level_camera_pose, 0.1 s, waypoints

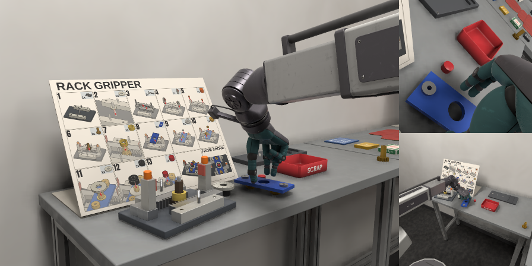R 148 237 848, 0 100 -1, 64 1 77, 60, tips 15 10 122, 24 85 123, 6 85 123, -8 28 65, -17 31 57. Camera 280, 0 16 99, 100 1 0
R537559462500600499564501577060t500500500i500500500m500500500r500500500l500500500

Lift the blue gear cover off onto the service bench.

R523549451500600500523500597069t500496500i500505500m500505500r500501508l500501508
